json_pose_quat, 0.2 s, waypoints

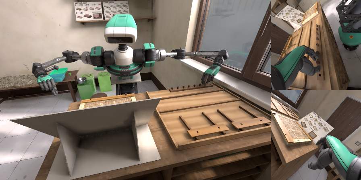R 418 -434 113, 36 32 -88, 66 58 48, 50, tips 15 2 124, 15 91 125, 6 44 74, -9 40 66, -21 40 59. L 314 610 46, 0 0 -100, -44 90 0, 24, tips 15 -27 124, 24 -67 126, 7 -67 125, -10 -40 66, -21 -39 60. Base. Camera 1102 19 476, -87 5 -49, 9 100 -4
{"right": {"position": [0.418, -0.434, 0.113], "rotation": [0.102, 0.398, 0.883, 0.227], "gripper": 0.050, "thumb": [0.015, 0.002, 0.124], "index": [0.015, 0.091, 0.125], "middle": [0.006, 0.044, 0.074], "ring": [-0.009, 0.040, 0.066], "little": [-0.021, 0.040, 0.059]}, "left": {"position": [0.314, 0.610, 0.046], "rotation": [0.001, 0.225, -0.974, 0.002], "gripper": 0.024, "thumb": [0.015, -0.027, 0.124], "index": [0.024, -0.067, 0.126], "middle": [0.007, -0.067, 0.125], "ring": [-0.010, -0.040, 0.066], "little": [-0.021, -0.039, 0.060]}, "base": [0.000, 0.000, 0.000]}

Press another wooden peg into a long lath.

{"right": {"middle": [0.006, 0.044, 0.075]}, "left": {"position": [0.314, 0.610, 0.044], "rotation": [0.001, 0.226, -0.974, 0.002], "gripper": 0.025, "thumb": [0.014, -0.027, 0.124], "ring": [-0.010, -0.041, 0.066]}}
